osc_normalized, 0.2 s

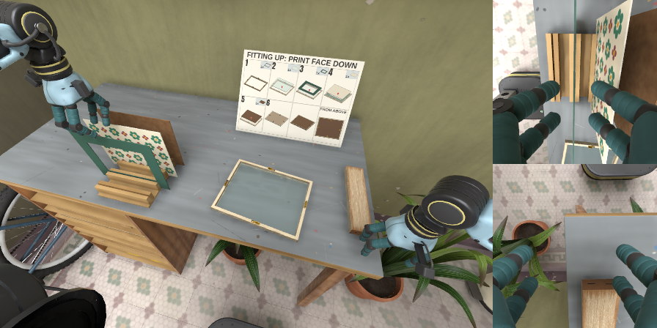R 386 -261 915, 0 0 -100, 0 100 0, 80, tips 19 -48 131, 19 48 131, -19 48 131, -19 -48 131. L 444 499 1096, 0 0 -100, 100 0 0, 29, tips 19 23 131, 19 -22 131, -19 -23 131, -19 23 131. Base. Head 14 49. Camera 129 20 1434, 64 16 -75, 25 -97 0

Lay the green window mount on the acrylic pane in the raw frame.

[0.000, 0.000, 0.000, 0.000, 0.000, 0.000, -0.43, 0.000, 0.000, 0.000, 0.000, 0.000, 0.000, 0.000, 0.000, 0.000, 0.000, 0.000, 0.000, 0.000, 0.003, -0.143, -0.007, -0.001, -0.007, 0.47, 0.000, 0.000, 0.000, 0.000, 0.000, 0.000, 0.000, 0.000, 0.000, 0.000, 0.000, 0.000, 0.000, 0.000, 0.000, 0.000, 0.000]
